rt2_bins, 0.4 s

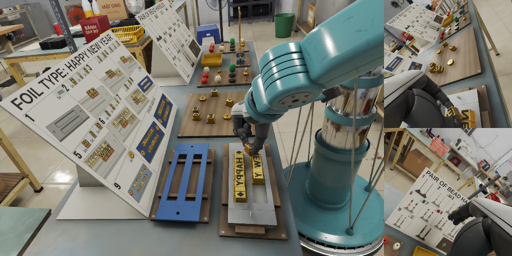R 464 -89 320, 0 0 -100, 100 0 0, 96, tips 15 -12 123, 21 106 124, 4 106 125. L 247 424 48, 0 -1 -100, -72 69 0, 6, tips 15 -33 124, 16 -62 125, 7 -45 64. Base. Camera 170 821 379, 38 -73 -56, -92 -38 -13

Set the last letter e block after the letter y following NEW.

0 128 128 128 128 128 128 0 128 128 128 128 128 128 128 128 128 125 133 128 128 128 148 255 128 128 128 128 128 128 128 128 128 128 128 128
